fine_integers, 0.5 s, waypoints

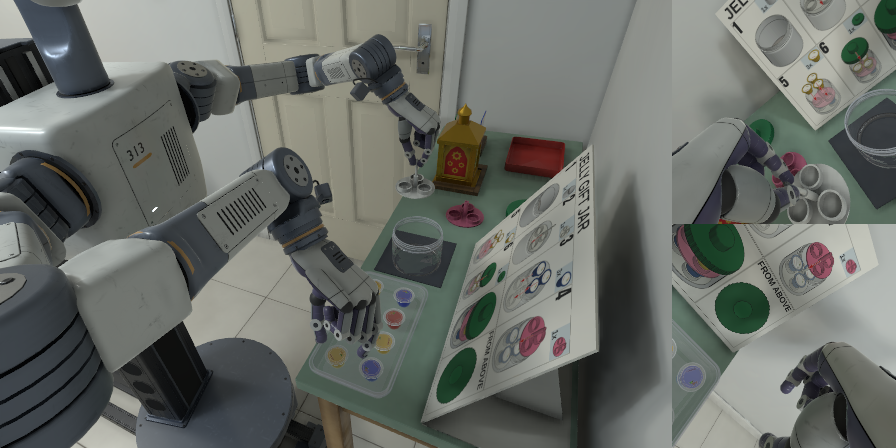R 471 -198 153, -8 -38 -92, 98 -22 0, 27, tips 15 17 124, 15 76 125, 6 44 75, -10 40 66, -21 40 60. L 535 263 166, 0 0 -100, -96 27 0, 0, tips 15 -41 124, 16 -57 125, 7 -45 63, -10 -42 56, -22 -41 51. Base. Camera 568 -510 602, -22 76 -61, 97 22 -8
47089,-19830,15273,22273,17867,-4468,2750,1522,1750,12445,1495,7639,12516,608,4361,7454,-997,4000,6583,-2129,3955,5964,53545,26260,16576,19009,-24961,-17,0,1515,-4098,12436,1602,-5651,12509,655,-4494,6298,-993,-4207,5622,-2183,-4148,5071,0,0,0

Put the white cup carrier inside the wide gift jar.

47101,-19862,15253,22291,17943,-4394,2734,1521,1816,12439,1539,7665,12507,600,4370,7396,-1007,4024,6643,-2103,3957,5931,53662,21162,17576,22796,-21519,49,0,1721,-5530,11920,1827,-4204,11964,653,-4488,6246,-1003,-4266,5564,-2137,-4125,5079,0,4,2
